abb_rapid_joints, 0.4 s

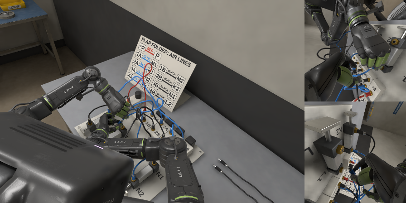R joints 65 -5 -100 84 -4 -91 26, 525 82 97, 69 -59 -42, 65 76 0, 1, tips 15 35 124, 16 58 126, 6 45 62, -10 44 56, -22 42 51. L joints 68 26 -61 67 -69 83 59, 543 53 156, 34 -46 -82, 81 59 0, 17, tips 15 -24 124, 15 -69 125, 6 -44 74, -10 -40 66, -21 -39 60. Torso joints 459. Base. Camera -16 -129 826, 70 8 -71, 17 -98 6
T_ROB_R: MoveAbsJ [65.2,-4.6,-100.5,84.5,-4.2,-91.1,26.4], vmax, fine, tool0;
T_ROB_R: g_MoveTo 1.5;
T_ROB_R: Set_thumb [14.9,35.0,124.4];
T_ROB_R: Set_index [16.2,58.1,126.0];
T_ROB_R: Set_middle [6.2,44.9,62.4];
T_ROB_R: Set_ring [-9.8,43.6,55.7];
T_ROB_R: Set_little [-21.9,41.8,50.8];
T_ROB_L: MoveAbsJ [68.3,25.9,-60.7,67.5,-69.3,83.2,59.2], vmax, fine, tool0;
T_ROB_L: g_MoveTo 17.2;
T_ROB_L: Set_thumb [15.1,-24.3,124.3];
T_ROB_L: Set_index [15.3,-69.4,125.2];
T_ROB_L: Set_middle [6.5,-43.5,73.9];
T_ROB_L: Set_ring [-10.2,-39.9,65.8];
T_ROB_L: Set_little [-21.1,-39.1,59.9];
Set_torso [459.3];
Set_base [0.0,0.0,0.0];

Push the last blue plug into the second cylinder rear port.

T_ROB_R: g_MoveTo 0.0;
T_ROB_R: Set_thumb [15.5,50.0,119.5];
T_ROB_R: Set_index [18.0,42.3,120.4];
T_ROB_R: Set_middle [6.2,45.0,62.4];
T_ROB_R: Set_ring [-9.9,43.9,55.5];
T_ROB_R: Set_little [-22.1,41.8,51.1];
T_ROB_L: Set_thumb [15.2,-24.2,124.3];
T_ROB_L: Set_index [15.2,-69.6,125.1];
T_ROB_L: Set_middle [6.4,-43.7,73.8];
T_ROB_L: Set_ring [-10.3,-39.8,65.9];
T_ROB_L: Set_little [-21.2,-39.1,60.0];
Set_base [-0.1,0.0,0.0];
